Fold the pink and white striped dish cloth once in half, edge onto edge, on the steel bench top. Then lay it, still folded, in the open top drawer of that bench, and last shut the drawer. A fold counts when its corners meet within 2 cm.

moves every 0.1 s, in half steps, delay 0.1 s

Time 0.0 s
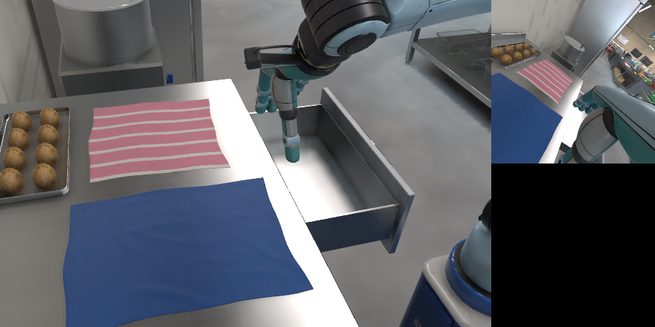C539 R516604404500600500474500597114t518487647i525624648m505625649r485625645l467623622e631548411

hold
R494502503500496500500t500503501i500496501m500496500r500496500l500497501
R485506507500488500500t500507501i500493501m500493500r500493500l500495503
R468512514500478500500t500510501i500490500m500490500r500490500l500493504
R453518522500466500500t500511500i500490500m500489500r500490500l500494503
R440522527500456500500t500510500i500490500m500489500r500489500l501494503
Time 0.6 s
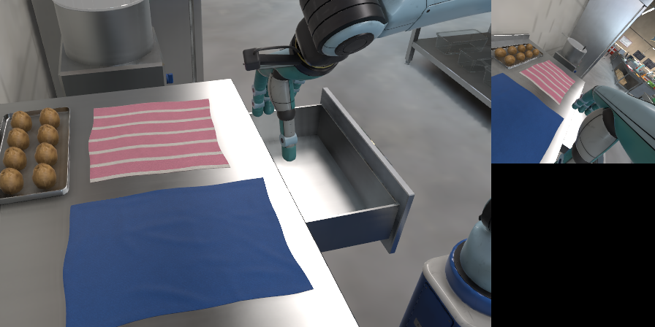C539 R514605405500600500470500595105t518494648i525616650m505618649r485618645l466618625e631548411

R432524530500452500500t500510500i500490500m500489500r500489500l500495502
R431524533500450502500t500511500i500490500m500489500r500489500l500494502
R429526533500448502500t500511500i500490500m500489500r500489500l500492502
R429526533500448502500t500510500i500490500m500489500r500489500l500490501
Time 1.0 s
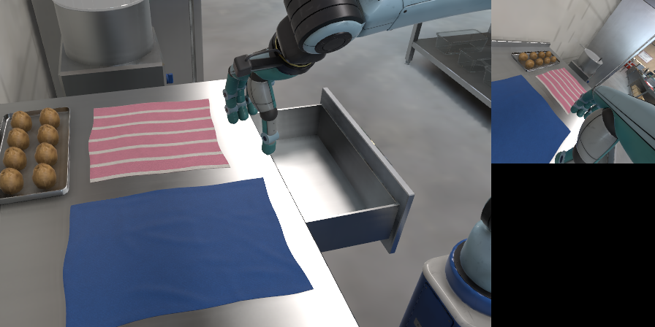C539 R505608409501600500448501586078t518507648i525603649m505604649r485604645l467609629e629548412

R429526533500448502500t500510500i500489500m500489500r500489500l500490500
R429524533501448504500t500509500i500489500m500489500r500490500l500490500
R429524533499448504500t500509500i500489500m500489500r500489500l500490500
R429524533499448504500t500509500i500489500m500489500r500489500l500489500
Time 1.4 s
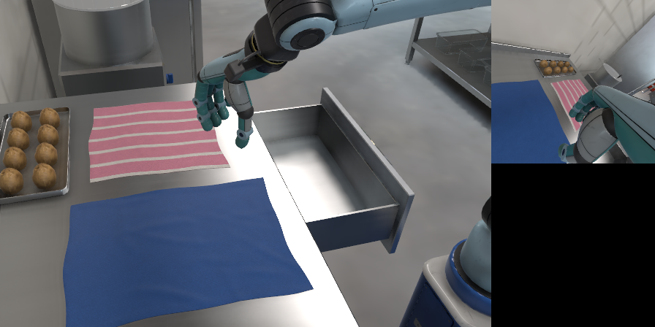C539 R494612414502600500427501568052t518520648i525590649m505589649r485590645l467596630e626549414

R429526533498448502500t500510500i500494500m500495500r500495500l500489500
R429524533500450502500t500505500i500495500m500495500r500495500l500495500
R429524533500450502500t501510497i500493498m500496499l500495500
R429526533500448502500t500501500i500498500m500498500r500498500l500499500
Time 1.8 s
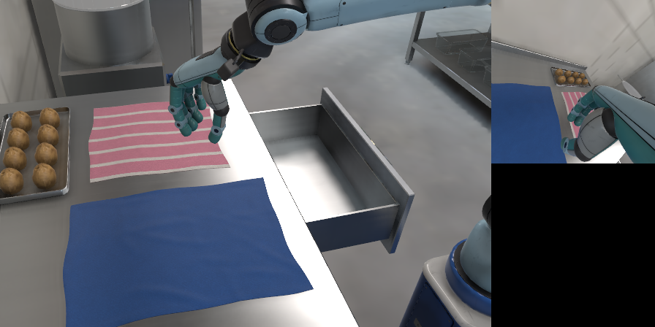C539 R483616419501600500411501545031t518530648i525580649m505580649r485581645l467583630e620550416

R431526533498448502500t500501500i500499500l500498500
R431526533498448502500t500510498i500495499m500497499l500499500
R432524530498448502500t499500500i500501500m500501500
R434522530499448504500t500499500m500501500
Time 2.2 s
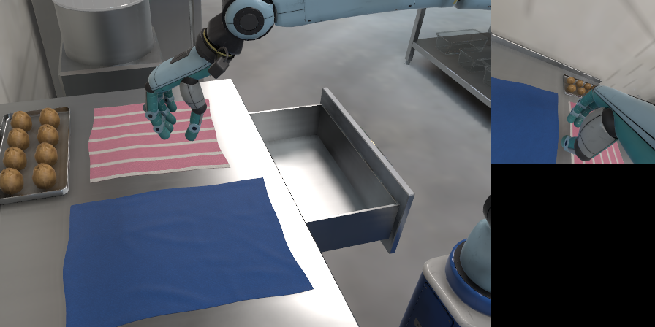C539 R472620424502600500402501519023t518535647i525575649m505577649r485579645l467581630e611553419

R436522530499448504500t500495502
R438522529498448502500t500498501
R440522527498448502500
R436524530498450500500
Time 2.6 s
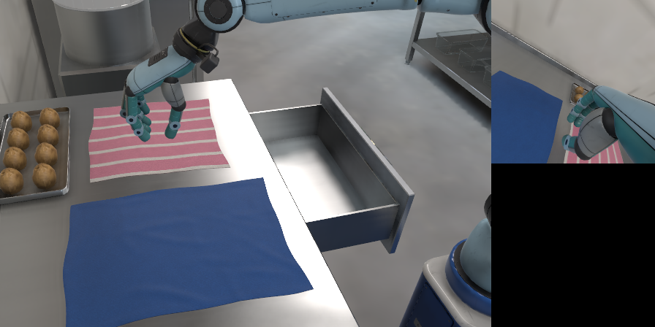C539 R462624429501600501400501491026t518534648i525577649m505578649r485579645l467581630e600557423

R432526530498454500500
R427530533498456500500
R425534534498456500500
R423536534498454502500
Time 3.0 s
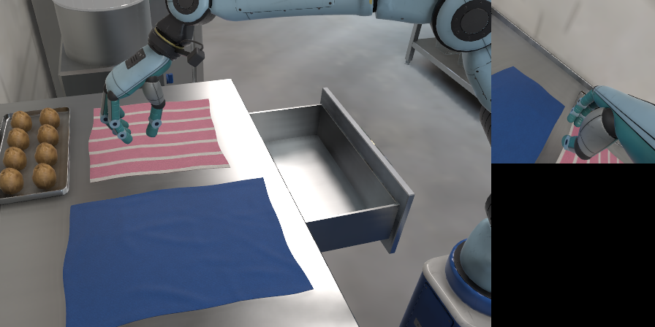C539 R452628433501600500406501466026t518534648i525577649m505578649r485579645l467581630e586564428

R423536534498452502500
R425536536500450502500
R427538533500450500500
R432534530500454500500
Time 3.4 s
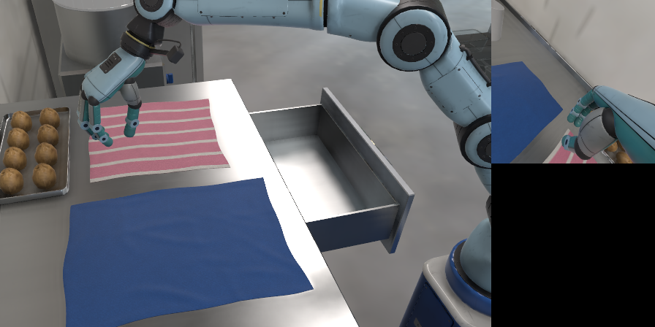C539 R440633439500600500417500444026t518534648i525577649m505578649r485579645l467581630e569577435

R442530526498460500500
R451526523498466500500
R459522519498470500500
R468518514500476498500
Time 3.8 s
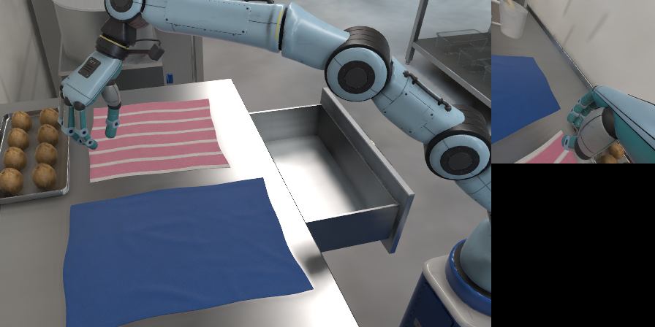C539 R431638443499600500433500426026t518534648i525577649m505578649r485579645l467581630e552597442

R481514509500484498500e419660524
Re448614515
hold
hold
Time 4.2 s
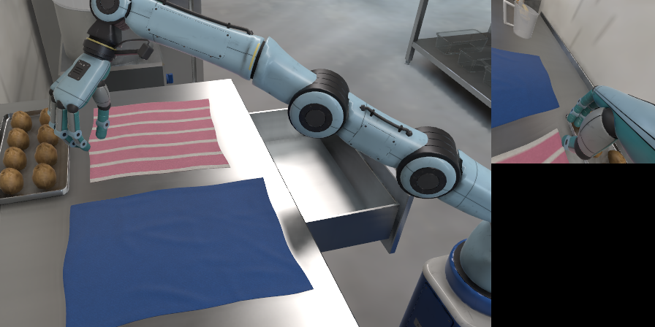C539 R426640445499600500441500419026t518534648i525577649m505578649r485579645l467581630e540620446

hold
hold
hold
hold
R500510500e512474498
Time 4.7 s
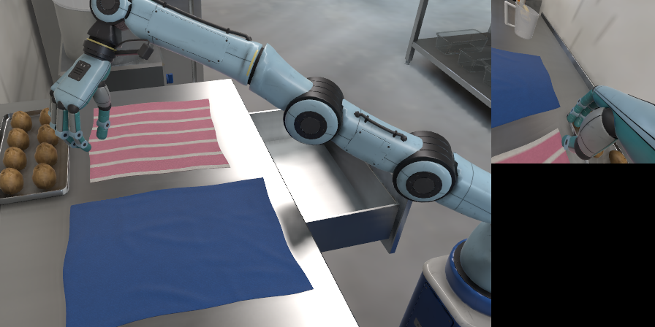C539 R427640445500600500441500419026t518534648i525577649m505578649r485579645l467581630e539623447

R502524500500498500500e523450494
R504550501500496500500e535434492
R506572501500494500500
R506582501500494500500
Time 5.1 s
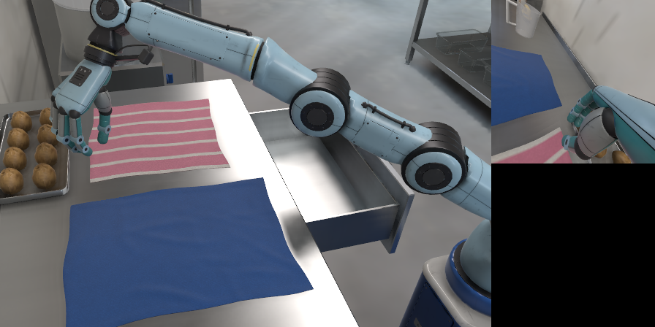C539 R427644445500600500442500418026t518534648i525577649m505578649r485579645l467581630e541618446

R506580501
R504566501502496502500
R502554502
R502542500
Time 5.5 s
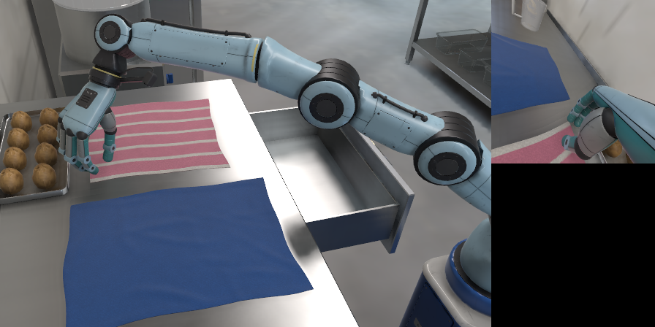C539 R427656445500600500444500417026t518534648i525577649m505578649r485579645l467581630e545612445

R500532500
R502520500500500500500
R500512500
hold
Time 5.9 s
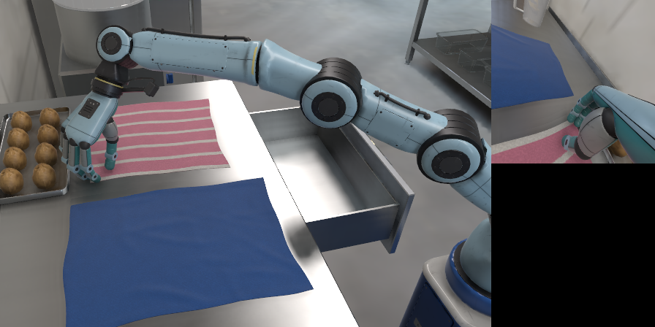C539 R428661445500600500445500417026t518534648i525577649m505578649r485579645l467581630e545612445

hold
Rt500504500i500497500m500497500r500496500l500496500
Rt500505500i500496500m500496500r500495500l500495500
Rt500505500i500496500m500496500r500495500l500495500
Rt500505500i500496500m500496500r500495500l501495500
Rt500505500i500496500m500496500r500495500l500495500
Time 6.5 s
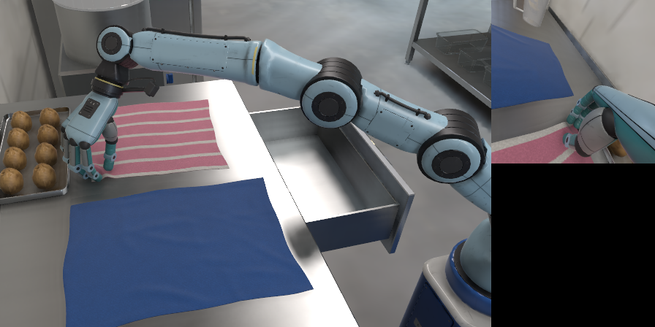C539 R428661445500600500445500417017t518538648i525573649m505574649r485573645l467576630e545612445

Rt500505500i500496500m500496500r500495500l500495500
Rt500505500i500496500m500495500r500495500l500495500
Rt500505500i500496500m500495500r500495500l500495500
Rt500505500i500496500m500495500r500495500l500495500
